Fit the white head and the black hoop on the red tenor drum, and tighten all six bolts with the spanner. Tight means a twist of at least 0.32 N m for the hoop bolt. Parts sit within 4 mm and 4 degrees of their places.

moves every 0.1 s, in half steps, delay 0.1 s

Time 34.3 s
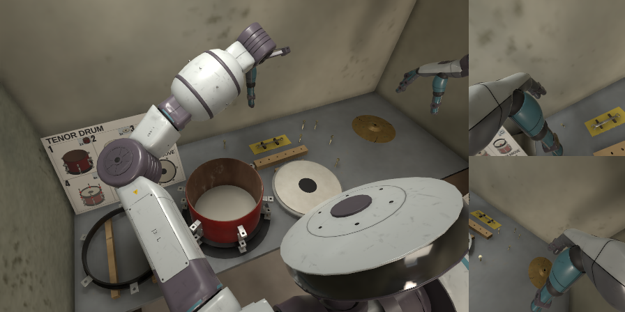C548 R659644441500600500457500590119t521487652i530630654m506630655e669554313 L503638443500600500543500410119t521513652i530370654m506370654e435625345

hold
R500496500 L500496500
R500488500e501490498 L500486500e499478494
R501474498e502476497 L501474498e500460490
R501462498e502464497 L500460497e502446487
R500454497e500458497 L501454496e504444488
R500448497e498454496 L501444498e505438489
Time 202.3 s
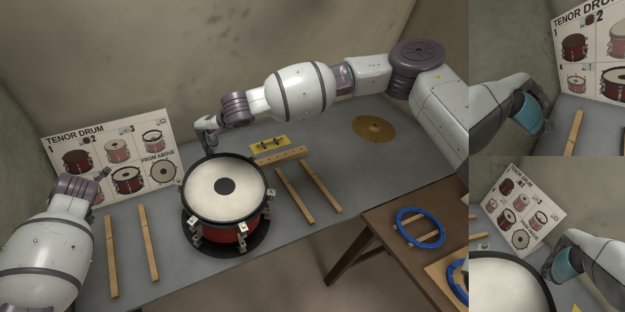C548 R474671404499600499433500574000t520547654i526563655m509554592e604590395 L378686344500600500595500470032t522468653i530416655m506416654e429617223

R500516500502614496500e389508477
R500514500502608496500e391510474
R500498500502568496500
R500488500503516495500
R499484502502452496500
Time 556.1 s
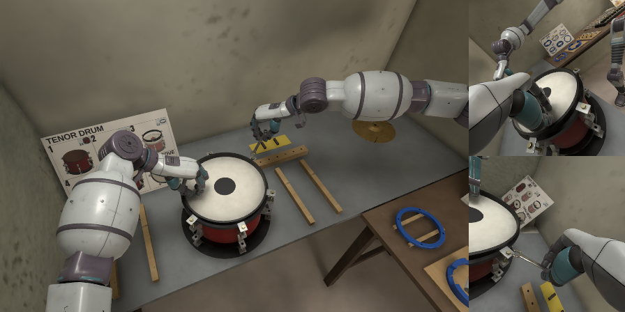C548 R522672421491599504410490542004t521546653i530571655m506571655e663611388 L465671360516599505405517474006t521455653i530429655m506428654e438631245

R504506502496500509500
R504506502
R501504498
hold
hold
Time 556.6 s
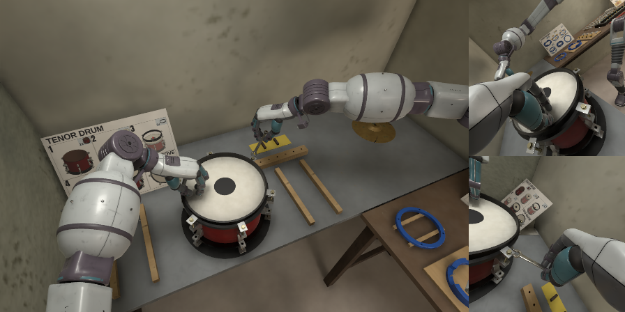C548 R522673421487599503411487543004t521546653i530571655m506571655e665611387 L465671360516599505405517474007t521455653i530429655m506428654e438631245

hold
Lt501505502
R497500501
R497500497
R496500494
R495502491
R496502489 Lt500505501
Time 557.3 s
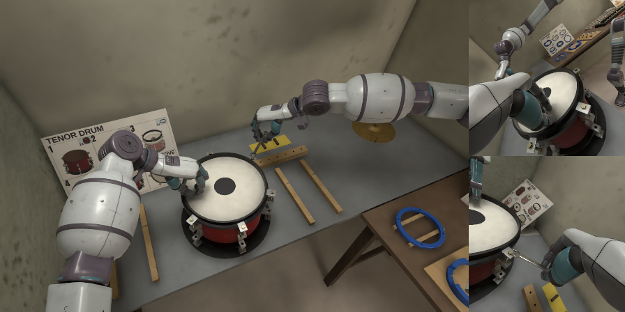C548 R522673420487599503411487543004t521546653i530571655m506571655e665611387 L465671360516599505405517474006t521455653i530429655m506428654e438631245

R496502489
R498502490
R497502492
R499502493 Lt500506501
R507502490498512499500
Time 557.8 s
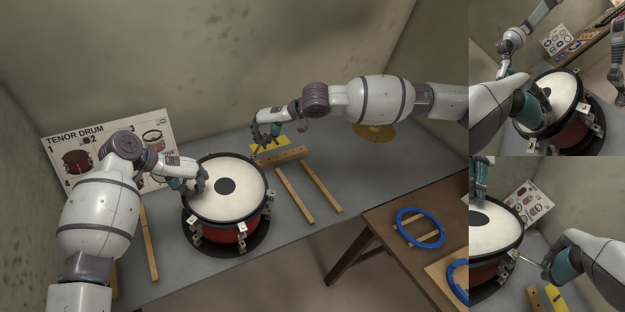C548 R521673417487599503411487543004t521546653i530571655m506571655e665611387 L465671360516599505405517474006t521455653i530429655m506428654e438631245

R516502490498524499500
R518500491500528500500
R513500491502524501500
R510502492500518500500t500507498m500496498
R510502493500514500500
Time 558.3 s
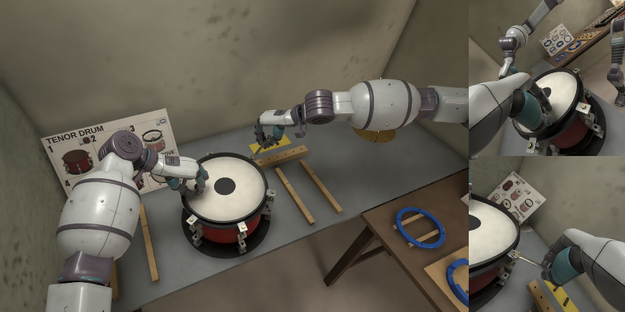C548 R525673415487599505420486559005t521547653i530572655m506573655e667612386 L465671360516599505405517474006t522455653i530429655m506428654e438631245

R507500494500508500500
Rm501493497
hold
hold
R504502497498504499500
R506500496498508499500
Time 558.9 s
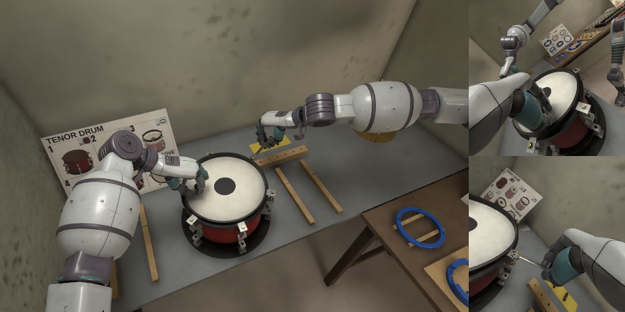C548 R525673414487599506423486563004t520547653i530572655m506573655e668612386 L465671360516599505405517474006t522455653i530429655m506428654e438631245

hold
R503500497
hold
hold
R504502495501504498500 Lt499506502
R507502494501508498500
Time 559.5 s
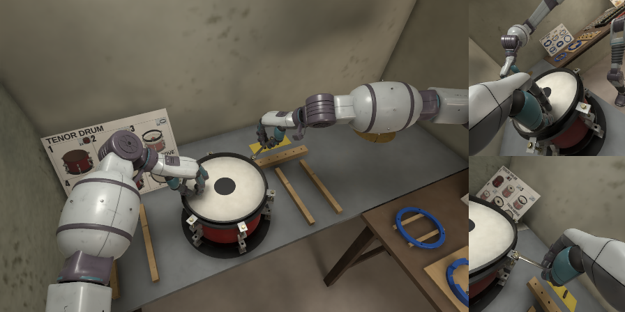C548 R526673414487599506426487565005t520547653i530572655m506573655e668612386 L465671360516599505405517474006t522455653i530429655m506428654e438631245

hold
hold
Rt502505498m500493497
hold
R504502497498498499500t502505499
R499502502498490499500
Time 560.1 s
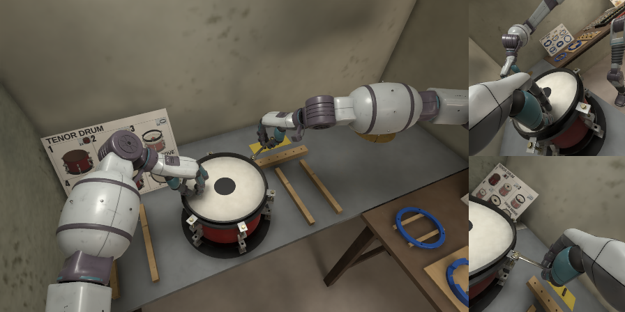C548 R526673413488599507428486568005t521548652i530572655m506574655e668613386 L465671360516599505405517474006t522454653i530429655m506428654e438631245

R493502506500482500500
R489502510500478500500 Lt499507501
R488502512500478500500e497490503
R492500512500484500500
R499498513
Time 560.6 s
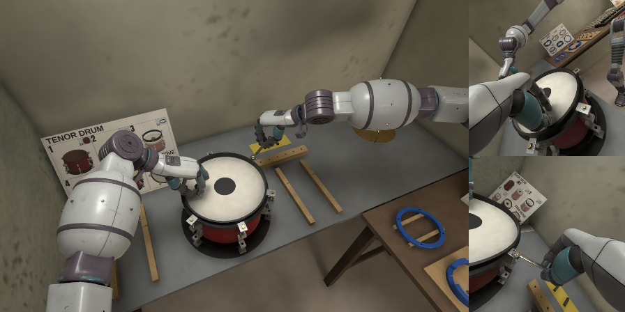C548 R525674415487599505419487557004t521546654i530571655m506571654e667612386 L465671360516599505405517474007t521456653i530429655m506428654e438631245

R503500512
R504500515t500508497
R505496518
R502490519 Lt500506502
R490472513498496499500
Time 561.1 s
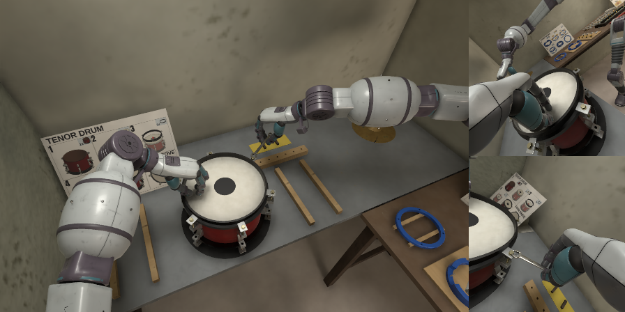C548 R525672419487599504417487554004t521546653i530571655m506571654e668611386 L465671360516599505405517474007t521455653i530429655m506428654e438631245

R472458509498490499500
R439460512500480500500
R410472518500472500500 Lt500505501
R391484520500466500500
R389494521500466500500e393504530
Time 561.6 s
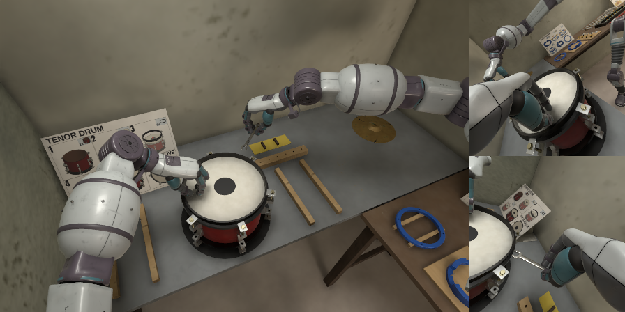C548 R511664422487599502409487540004t521546653i530571655m506570654e658610390 L465671360516599505405517474007t521456653i530429655m506428654e438631245

R391502522500466500500e389506526
R392504523502466501500e385514519
R397514523501466503500e384524512
R405520520499468502500e387526505
R423526515500476500500e403526499
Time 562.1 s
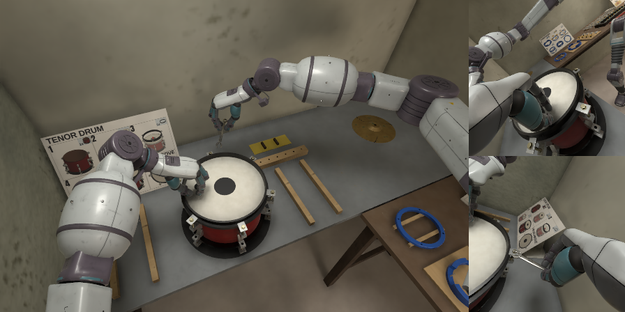C548 R484665427487599497401487510004t521546653i530571655m506570654e628614396 L465671360516599505405517474006t521455653i530429655m506428654e438631245

R440524510502482501500e429518496
R466526506502490501500
R485526504502496501500
R497522503
R499512502
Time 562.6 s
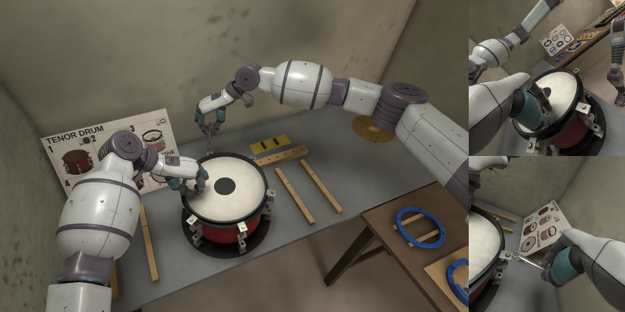C548 R473671428487599496401487498004t521546653i530571655m506570654e611619395 L465671360516599505405517474006t521455653i530429655m506428654e438631245

hold
hold
R497502501496498494500
R497504503492496488500
R494502504490496484500
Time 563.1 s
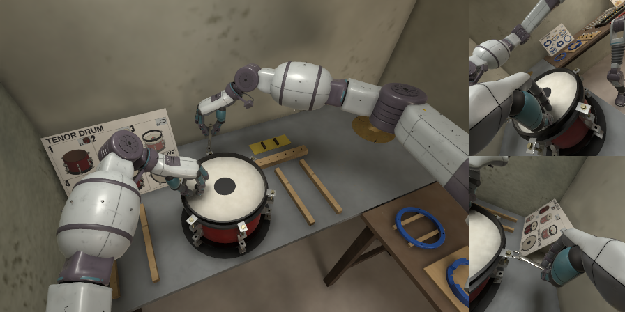C548 R473672428490599494401490497004t521546653i530571655m506570654e610619395 L465671360516599505405517474007t521456653i530429655m506428654e438631245

R496502505490496484500 Lt500505501
hold
hold
hold
hold
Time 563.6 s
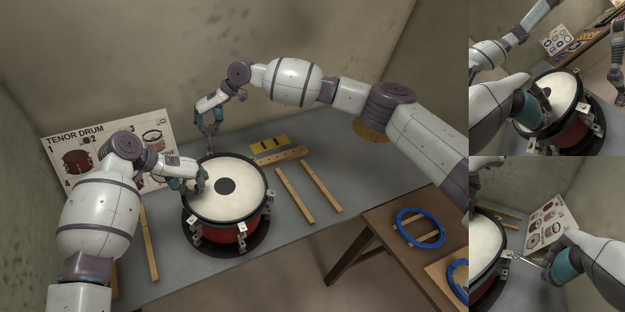C548 R473672429498599489400497495004t521546653i530571655m506570654e603618394 L465671360516599505405517474006t521455653i530429655m506428654e438631245

hold
hold
Rt499508498m500498499 Lt501504502
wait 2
R499502502498500499500
R499502502497500497500
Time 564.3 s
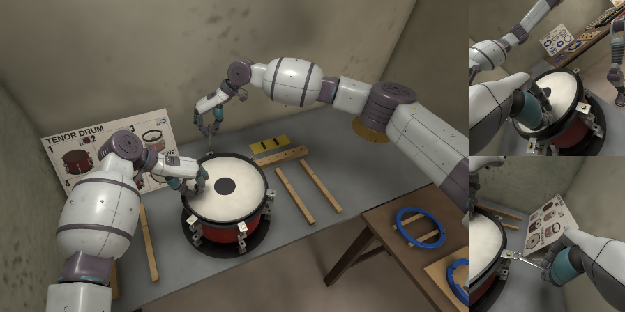C548 R473672429498599489400497495005t520545653i530570655m506571654e603618394 L465671360516599505405517474006t521455654i530429655m506428654e438631245

R498504499
R500504496 Lt500505501
R503504495
R503502495 Lt500506501
R502502492
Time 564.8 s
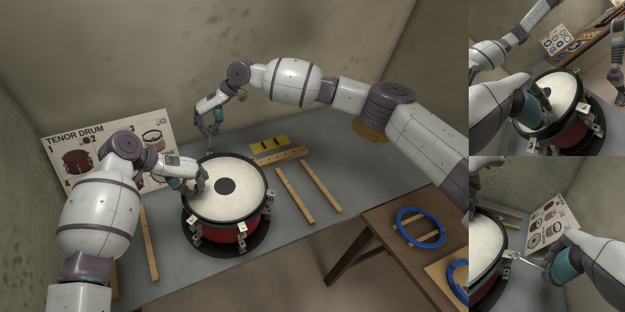C548 R473673428499599488400499495005t520545653i530570655m506571654e602618394 L465671360516599505405517474006t521454654i530429655m506428654e438631245

R501502489
R501500489
R502500490 Lt500506501
R503502493
R503502495
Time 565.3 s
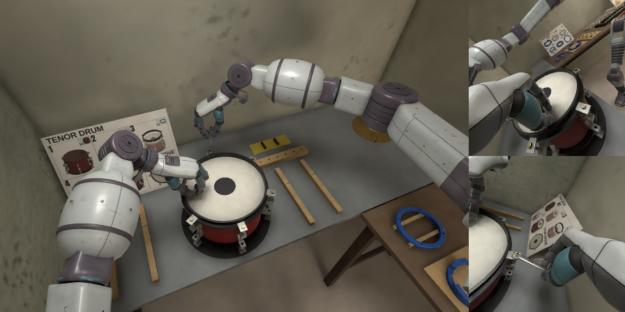C548 R474673425499599488400499495004t520545653i530570655m506570654e604618395 L465671360516599505405517474006t521455653i530429655m506428654e438631245

hold
R498502499t501509497
hold
hold
hold
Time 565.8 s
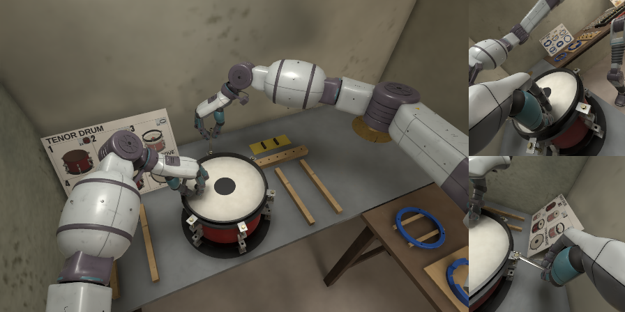C548 R474673424499599488400499495004t521546653i530570655m506571654e605618395 L465671360516599505405517474006t521455653i530429655m506428654e438631245

hold
R508502502497512497500
R517502501496524494500e526482506
R522502499499528497500
R521500497503528503500
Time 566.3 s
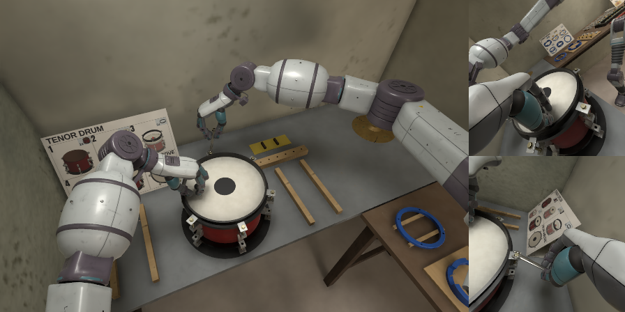C548 R476673424500599486400501506004t521546653i530571655m506571654e608617395 L465671360516599505405517474006t521455653i530429655m506428654e438631245

R524502496506530505500
R525502494508530506500
R524502491508530506500
R522502490506530505500
R522502490506530505500t501507499i500493498e540488499
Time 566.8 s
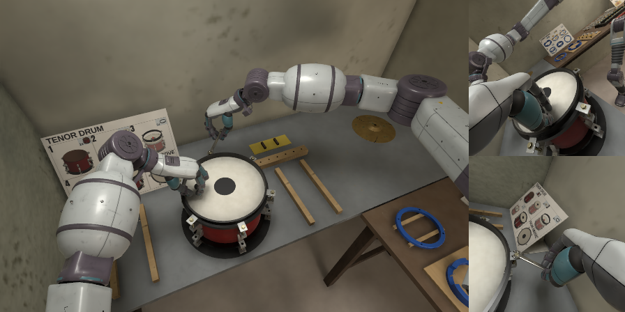C548 R482673423493600493406495533004t521547653i530571655m506572654e621613396 L465671360516599505405517474006t521455653i530429655m506428654e438631245

R521504488508528506500e536490499
R522504486509528504500
R520504485507528503500
R515502487505524503500t501505498m500494497
R511504490506516501500
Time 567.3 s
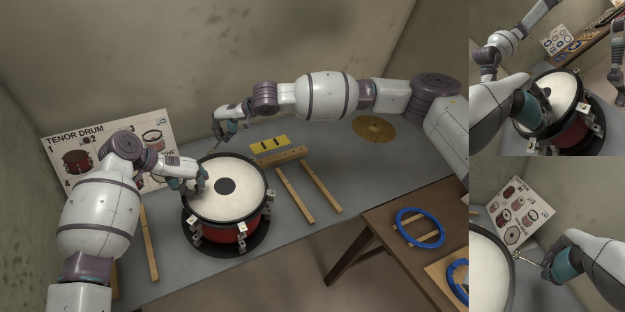C548 R486673421487599502417488555005t521548653i530572655m506573655e630612396 L465671360516599505405517474006t522455653i530429655m506428654e438631245

R507504494504508500500
hold
hold
R504502497498504499500
R506502496498506499500
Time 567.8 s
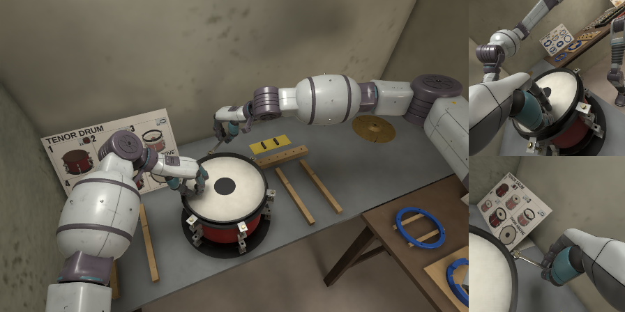C548 R487673420487599505421486559005t521548653i530572655m505574655e631613396 L465671360516599505405517474006t522455653i530429655m506428654e438631245

hold
R504502495501502498500
hold
R504502497t501504499 Lt499506502
R503502499499498497500
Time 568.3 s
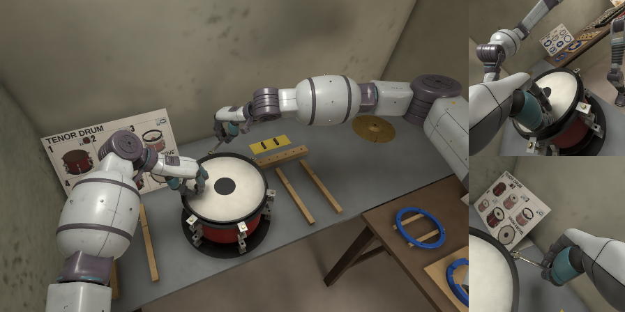C548 R487673420487599505422486562005t521548653i530573655m505574655e631613396 L465671360516599505405517474006t522455653i530429655m506428654e438631245

R501502503491492496500m501492497
R497502507484484492500
R488502512480474491500
R482502516480470491500i499491497
R486500516487480494500m500495498
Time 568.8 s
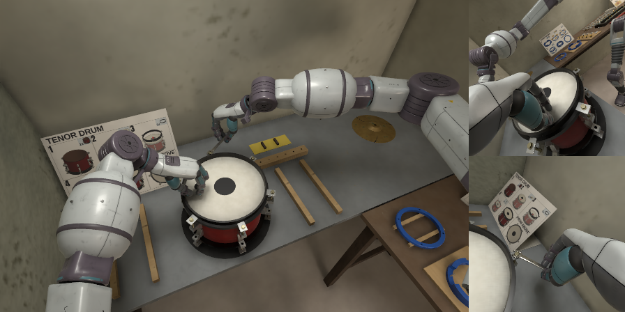C548 R486673421492599493414497551004t521546653i530571655m506571654e628612396 L465671360516599505405517474006t521455654i530429655m506428654e438631245

R496498514t500507498m500497499
R501498512500498500500t500508498i500494498
R502496514e500492500 Lt499506501
R503494517
R502490519
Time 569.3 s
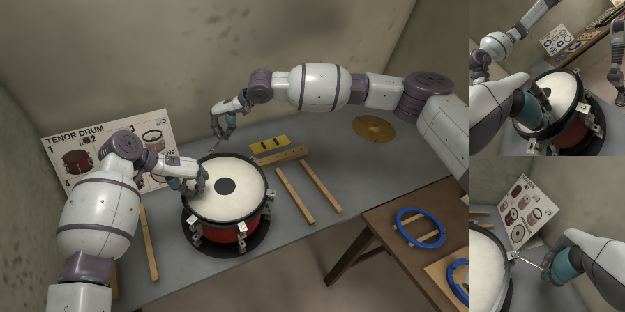C548 R485673424494599489411500546004t521545654i530570655m506570654e624611396 L465671360516599505405517474006t521455654i530429655m506428654e438631245

R500484513
R497478505
R497484501
hold
Lt500506501
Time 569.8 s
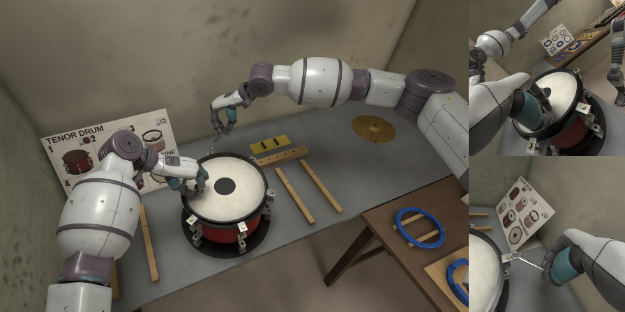C548 R486668426494599489411500546004t521545654i530570655m506570654e624610396 L465671360516599505405517474006t521455653i530429655m506428654e438631245

hold
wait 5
R511482501498504499500
R526464497498508499500
R550468492500512500500
R569488488498516499500e569486494 Lt500505502
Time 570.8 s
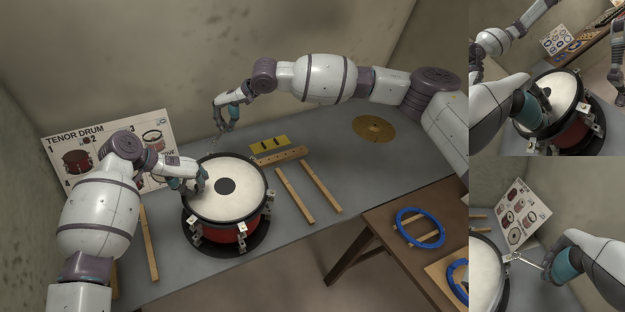C548 R489664426494599489413500549004t521545654i530570655m506570654e627608396 L465671360516599505405517474006t522455653i530429655m506428654e438631245

R579500486496520498500e577488492
R579502486496520498500e574492488
R579502486496520498500e576494484
R578500488498520499500
R579502486497520497500
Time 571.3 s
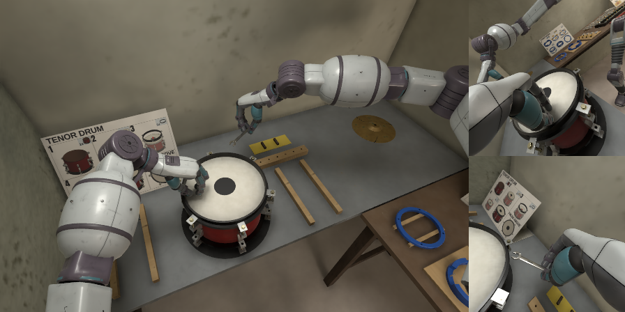C548 R508663422493599489422501562004t521545654i530570655m506570654e646606394 L465671360516599505405517474006t522455654i530429655m506428654e438631245

R577502485497520497500
R577502487496520498500
R577504487496520498500 Lt500506501
R577508487496520498500
R575520486496518498500
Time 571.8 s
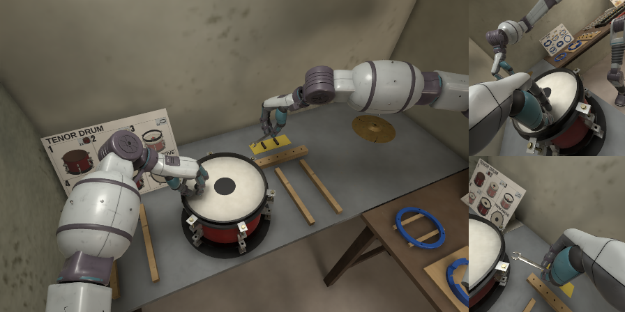C548 R531664418491599488436503577004t521545654i530570655m506570654e665605388 L465671360516599505405517474006t521455653i530429655m506428654e438631245

R565538488496516498500
R554556492499514497500
R545566494499512497500 Lt500505501
R543568493498510499500
R543568493498510499500
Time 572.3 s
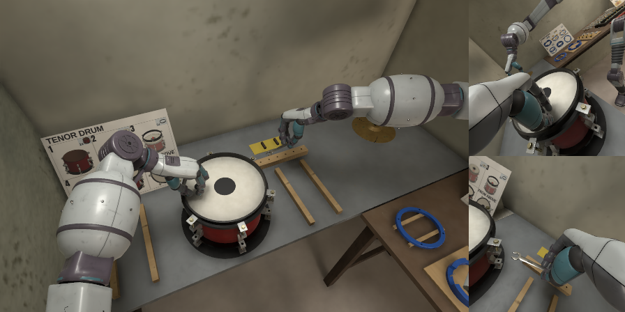C548 R545674416491599488446505584004t521545654i530570655m506570654e678606381 L465671360516599505405517474007t521455653i530429655m506428654e438631245

R543568493498510499500e525500485
R543570493498512499500
R540568494498512499500
R543572493498510499500
R539566492500510500500t500509497m500499499 Lt500505501
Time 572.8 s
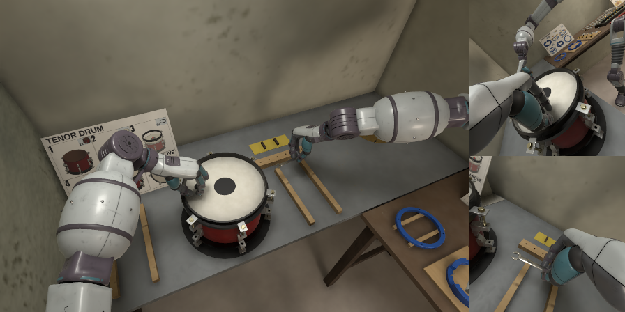C548 R558694414490599488456507589004t521545654i530570655m506570654e685608377 L465671360516599505405517474007t521455653i530429655m506428654e438631245

R532558493500508500500
R521548497498506499500
R513540501
R505534498500502500500
R501532498 Lt500504501
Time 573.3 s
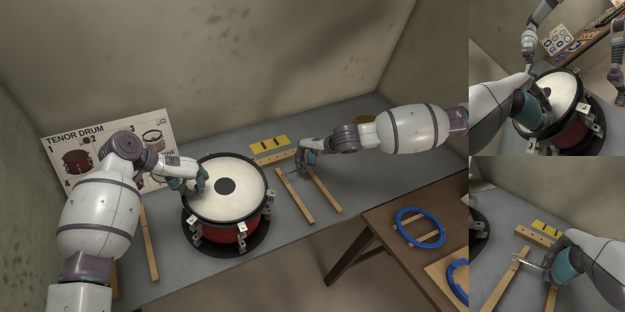C548 R564707413489599487461507592004t521546653i530570655m506571654e687609376 L465671360516599505405517474007t521455653i530429655m506428654e438631245

R500530500
R501520503
hold
hold
R498500499 Lt500504502
hold
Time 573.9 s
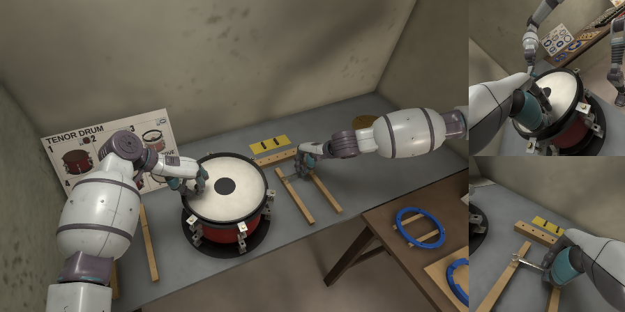C548 R564712413489599488461507592004t521546653i530570655m506571654e686611376 L465671360516599505405517474006t521455653i530429655m506428654e438631245

hold
R500506500503504503500
R500508500503506508500
R502510501502506505500
R501508503t501506498i500495498 Lt500505501
Rt500502500i500498500m500499500
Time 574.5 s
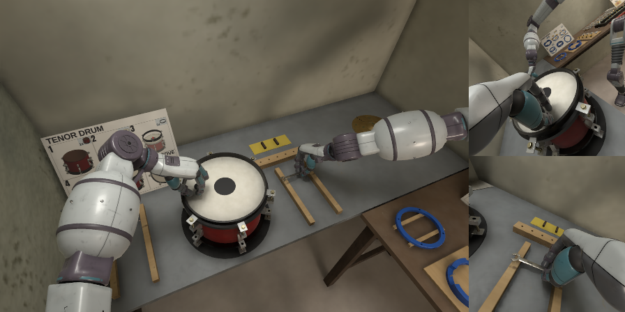C548 R564713413485598490464504593004t520546653i530570655m506571654e687611376 L465671360516599505405517474006t521455654i530429655m506428654e438631245

Rt500499500i500501500m500501500
Lt500505501
Ri500501500m500502500
Rt500499500i500502500 Lt500506501
Rt500497500i500504500m500503500
Rt500496500
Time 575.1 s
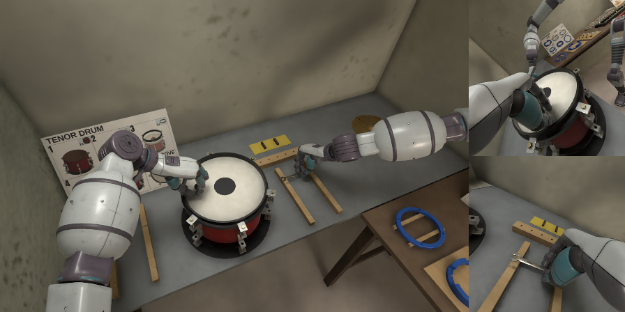C548 R564713413485598490464504593009t520544654i530572655m506573654e686611376 L465671360516599505405517474006t521455653i530429655m506428654e438631245

Ri500503500m500501500
Rt501499500
hold
hold
R499502497511496494500
R497504497524494487500
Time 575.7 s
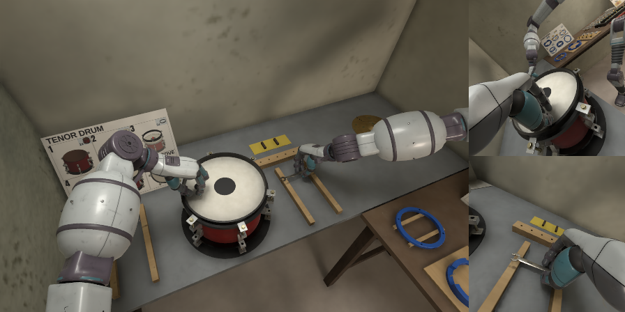C548 R564713413486599491464504593014t521541653i530576655m506575654e686611376 L465671360516599505405517474006t521455653i530429655m506428654e438631245

R496504494529494485500
R497504497526496488500e482508511
R499502497515498492500
hold
Lt501505501
